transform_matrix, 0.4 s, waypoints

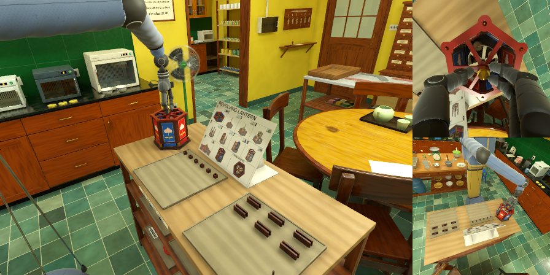R 894 86 215, 0 -2 -100, 64 77 -1, 31, tips 0 -27 176, 15 26 178, -15 26 178. Base. Camera 307 -1088 679, 52 72 -45, 80 -60 -5
matrix: -0.771 0.637 0.000 0.894 0.637 0.770 -0.016 0.086 -0.010 -0.013 -1.000 0.215; gripper: 0.031; thumb: 0.000 -0.027 0.176; index: 0.015 0.026 0.178; middle: -0.015 0.026 0.178
base: 0.000 0.000 0.000

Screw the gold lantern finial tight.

matrix: -0.992 -0.128 0.002 0.899 -0.128 0.992 -0.014 0.085 -0.001 -0.014 -1.000 0.215; thumb: 0.000 -0.027 0.177
